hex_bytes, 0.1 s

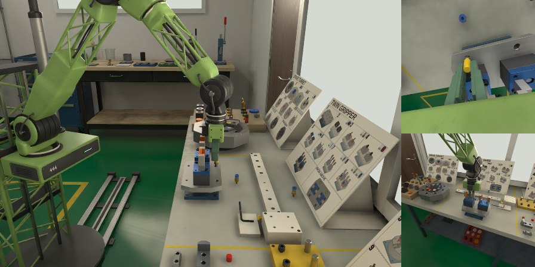R 48 450 942, -1 100 0, -2 0 -100, 12. Camera 535, 0 35 94, 100 0 0

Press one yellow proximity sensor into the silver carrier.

800800820800800800EB9
